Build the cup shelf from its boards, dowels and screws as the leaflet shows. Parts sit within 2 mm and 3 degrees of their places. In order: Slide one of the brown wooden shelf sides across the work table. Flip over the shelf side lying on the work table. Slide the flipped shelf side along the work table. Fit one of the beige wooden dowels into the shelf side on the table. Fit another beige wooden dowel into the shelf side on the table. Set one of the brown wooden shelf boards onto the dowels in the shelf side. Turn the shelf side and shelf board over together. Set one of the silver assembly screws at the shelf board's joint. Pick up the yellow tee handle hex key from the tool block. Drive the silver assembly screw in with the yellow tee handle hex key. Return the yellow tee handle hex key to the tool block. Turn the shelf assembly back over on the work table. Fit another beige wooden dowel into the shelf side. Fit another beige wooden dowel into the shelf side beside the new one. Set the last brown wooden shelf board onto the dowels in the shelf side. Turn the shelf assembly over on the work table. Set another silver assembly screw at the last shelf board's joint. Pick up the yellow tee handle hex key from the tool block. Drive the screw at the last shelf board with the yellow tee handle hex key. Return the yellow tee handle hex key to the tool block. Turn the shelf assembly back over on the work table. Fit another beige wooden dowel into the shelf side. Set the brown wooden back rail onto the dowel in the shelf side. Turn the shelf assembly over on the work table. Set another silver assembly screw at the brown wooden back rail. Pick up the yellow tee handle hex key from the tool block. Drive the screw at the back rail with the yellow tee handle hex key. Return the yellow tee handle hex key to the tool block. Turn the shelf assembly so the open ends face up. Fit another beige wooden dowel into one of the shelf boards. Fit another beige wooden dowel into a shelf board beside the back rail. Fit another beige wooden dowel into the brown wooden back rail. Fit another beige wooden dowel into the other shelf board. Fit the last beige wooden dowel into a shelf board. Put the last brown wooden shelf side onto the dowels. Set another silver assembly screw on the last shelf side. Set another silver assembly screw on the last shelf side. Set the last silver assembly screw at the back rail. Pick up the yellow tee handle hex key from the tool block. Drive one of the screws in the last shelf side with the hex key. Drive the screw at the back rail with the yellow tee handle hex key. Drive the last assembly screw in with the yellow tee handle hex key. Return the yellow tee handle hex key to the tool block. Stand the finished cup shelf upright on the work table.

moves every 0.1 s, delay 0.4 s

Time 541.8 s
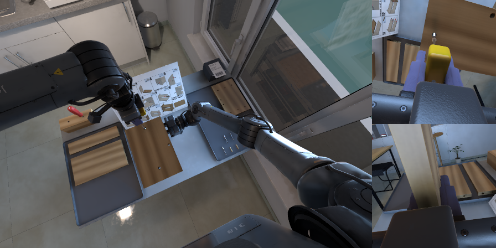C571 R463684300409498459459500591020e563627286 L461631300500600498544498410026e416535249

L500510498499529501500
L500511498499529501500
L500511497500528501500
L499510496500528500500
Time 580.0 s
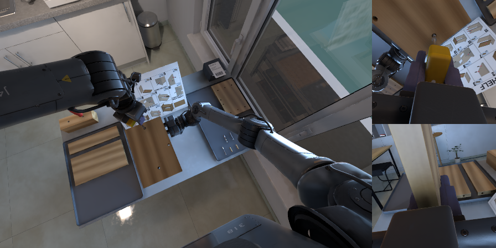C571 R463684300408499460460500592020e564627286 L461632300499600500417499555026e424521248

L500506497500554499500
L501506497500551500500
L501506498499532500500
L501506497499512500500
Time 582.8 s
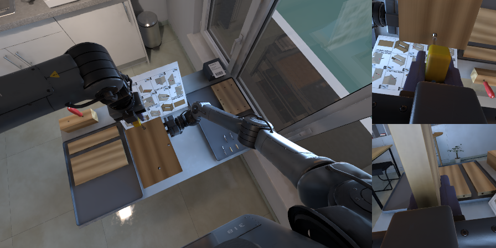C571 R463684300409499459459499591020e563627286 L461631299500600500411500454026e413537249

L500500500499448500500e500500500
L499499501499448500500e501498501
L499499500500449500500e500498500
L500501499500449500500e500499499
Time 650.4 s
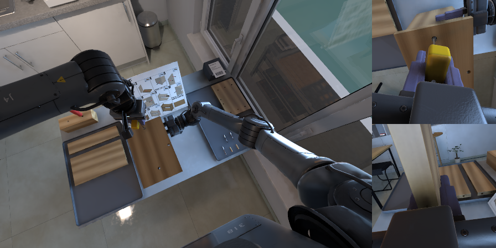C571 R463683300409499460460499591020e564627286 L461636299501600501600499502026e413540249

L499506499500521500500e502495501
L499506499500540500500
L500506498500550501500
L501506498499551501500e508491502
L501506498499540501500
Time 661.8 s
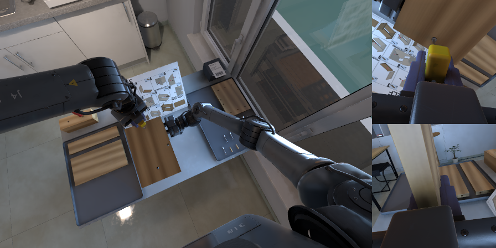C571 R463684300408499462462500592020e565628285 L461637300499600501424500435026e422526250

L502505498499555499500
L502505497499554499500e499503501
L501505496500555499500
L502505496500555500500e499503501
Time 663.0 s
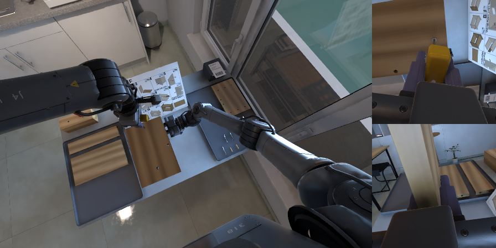C571 R463684300408499462462500592020e565628285 L461637299499600502504498600026e423526250

hold
hold
L501503497498502499500
L501501498498499499500
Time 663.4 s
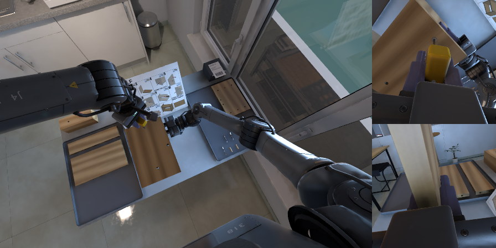C571 R463684300408499462462500592020e565628285 L461638299500600502555498584026e424524249

L501499498
L501496499499497500500
L501495500499479500500
L501497501500458500500
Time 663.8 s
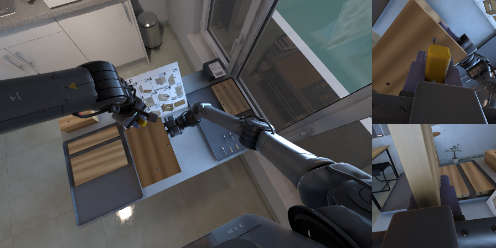C571 R463684300408499461461499592020e565628285 L461638299500600502554498584026e424524249

L501500501500449500500
R500500500 L500500500500448500500
L500500501500448500500
L500500502500447500500
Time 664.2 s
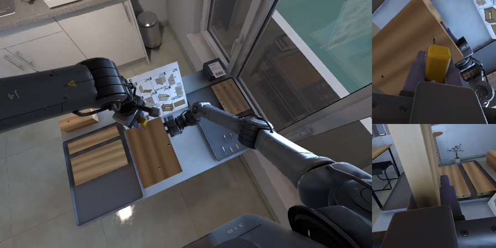C571 R463684300409499459459499591020e563627286 L462636299500600500533500594026e423524249

L501500501500447500500
L500500500500447500500
L499500501500447500500e493511500
L499500501500448500500
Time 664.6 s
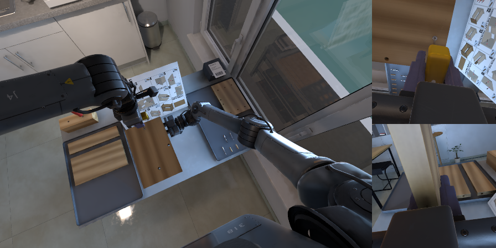C571 R463684300409499460460499591020e563627286 L462636299500600500455500589026e419531249

L499501500500448500500
L500501499500447500500
L499500500500447500500e497507500
L499500500500448500500e501498500
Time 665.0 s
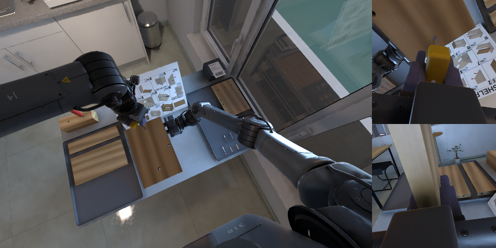C571 R463684300409499460460499591020e563627286 L462636299500600500404500528026e415537250

L499500500500448500500
L500500500500448500500e501498500
L499500499500447500500e501497500
Re502502500 L499499500500447500500e501498499
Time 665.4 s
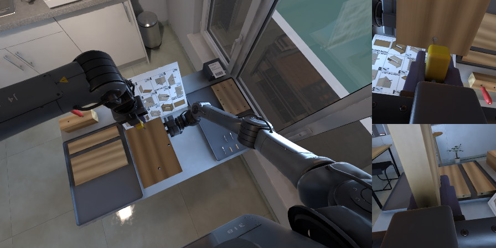C571 R463684300409499460460499591020e563627286 L461637299500600500414500449026e413542250

L500500499500447500500e500499499
L501499499500447500500e500501500
L499499500500448499500e500498500
L498500501499448499500
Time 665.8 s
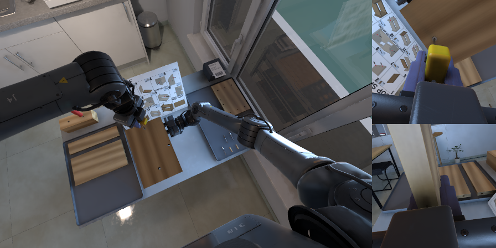C571 R463684300409499460460499591020e563627286 L461637299500600500478500403026e413541250

L501500500500447500500e500502500
L501501498500447500500e501498500
L500499499500448500500
L499500500500451499500e498504500
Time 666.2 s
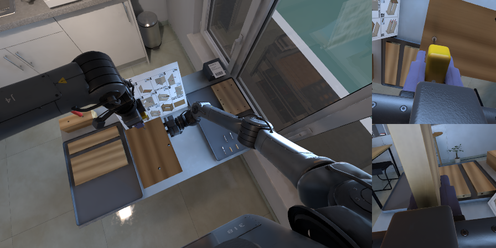C571 R463684300409499460460499591020e563627286 L461636299500600500555500417026e413541249

L501501500500470500500
L500499500500490500500
hold
hold
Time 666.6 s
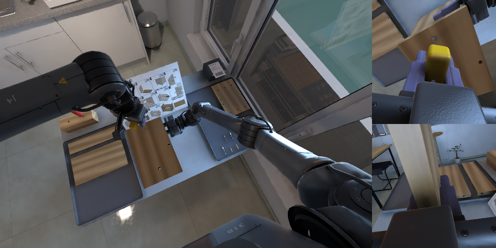C571 R463684300409499459460499591020e563627286 L461637299500600501598500482026e412542250

L500500501500497500500
L500501501500495500500
L500502500500496500500
L500502500
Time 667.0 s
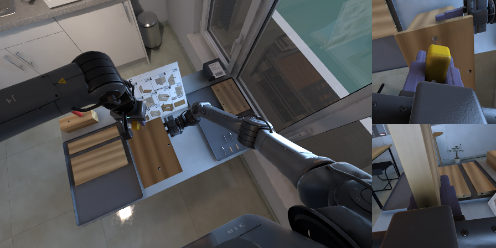C571 R463684300409499460460499591020e563627286 L461637298500600501600500500026e412542249

L500502500
L500503500
L500504500
L500503500
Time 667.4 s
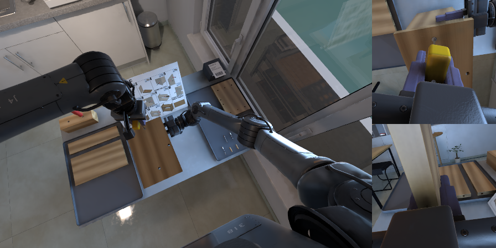C571 R463684300409499460460499591020e563627286 L461637299500600501600500506026e412543250

hold
hold
L500505500
L500506500500502500500
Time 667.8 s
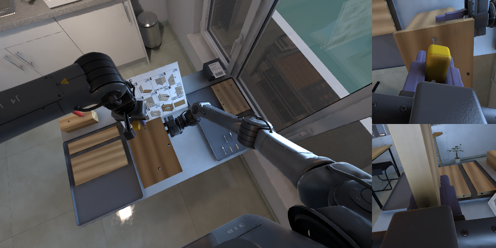C571 R463684300409499460460499591020e563627286 L461638299500600501600500506026e412544250

L500506500500507500500
L500506499500513500500
L500506498501516500500e501497500
Re503503500 L500506498501516500500
L501506497499513500500
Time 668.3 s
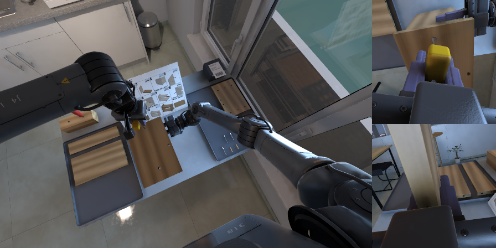C570 R463684300409499460460500591020e563627286 L461638299500600500600500503026e412544250

hold
hold
L501506498499512500500
L502506497499519500500
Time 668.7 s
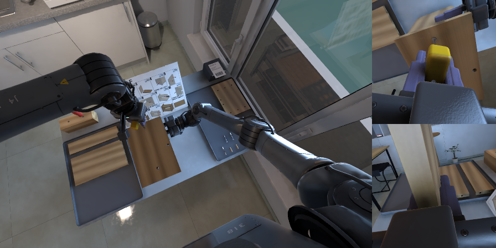C570 R462684300408499462462500592020e564628285 L461638299500600502599500486026e412542250

L502506498499522500500
L501506498499522499500
L501506498499522499500e502496500
L501506497500522499500
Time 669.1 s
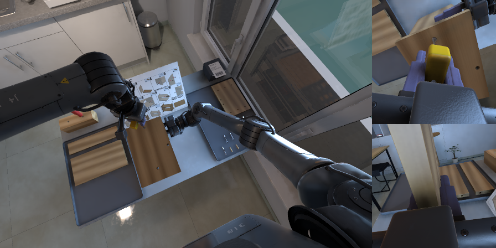C570 R462684300408499462462500592020e565628285 L461637299500600501597500477026e413541250

L501506497500521500500
L501506498499521500500
L501506498499522500500
L501506498499522499500
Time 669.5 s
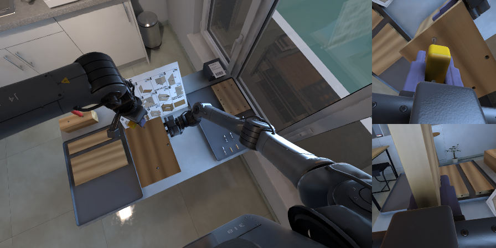C570 R462684300408499462462500592020e565628285 L461637300500600501588500452026e414539250

L501506498499521499500
L502506498499521500500
L502506497500522500500e504495502
Re493494505 L501506497500522499500
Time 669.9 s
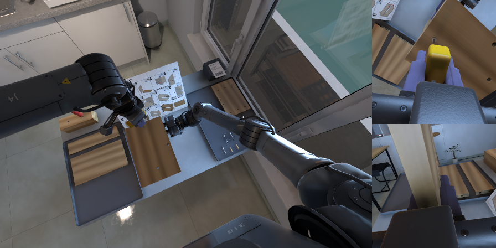C570 R462684300408499462462500592020e565628285 L461637299500600501573501431026e415538250

L501506498499522499500
L502506498499522500500
L502507499499521500500
L501507499499521499500
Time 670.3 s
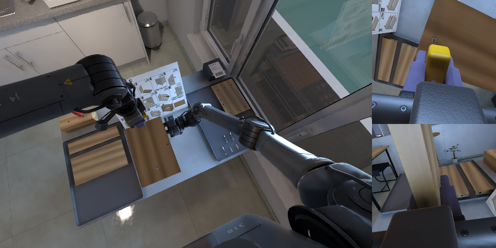C571 R462684300407499462462500593020e565628285 L461638299500600501553501415026e416536250

L501507497500522499500
L501506497500522499500e504496501
L502506498499522500500
L502506498499522500500
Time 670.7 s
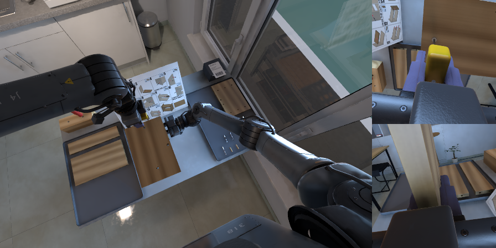C571 R462684300407499462462500593020e565628285 L461638300500600500530500405026e417534250

L502506497500521500500
L501506497500521499500
L502506498499522499500
L502506498499522499500
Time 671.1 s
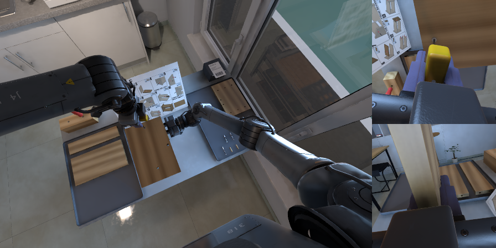C571 R462684300407499462462500593020e565628285 L461638300500600500504500400026e418532250

L503506498499522500500
L502506498499522499500
L502506497500522499500e504496500
L502506497500522499500
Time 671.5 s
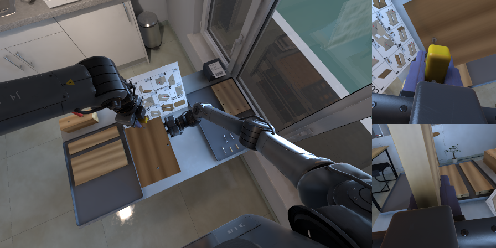C571 R462684300407499462462500593020e565628285 L461638300500600501478500402026e419531250

L502507498499522499500
L502507498499522499500
L503507498499522500500
L503507497499522500500
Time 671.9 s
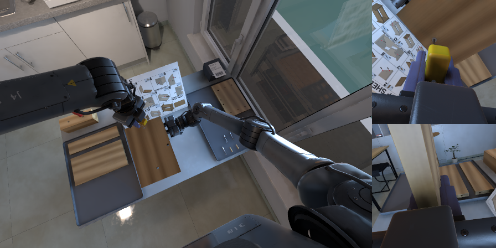C570 R462684300407499462462500593020e565628285 L461638300500600501454501411026e420529250

L502506496500518499500e497505501
R501500499500500500500 L501500499500496500500e499501500
hold
hold
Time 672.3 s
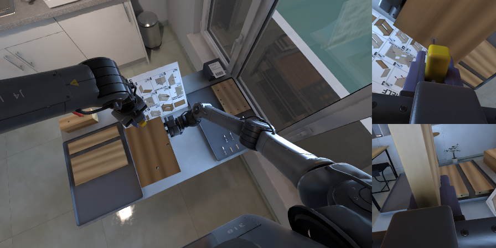C571 R462684300407499462462500593020e565628285 L461638300499600500434499425026e422527250

hold
R500500500
hold
L500498501
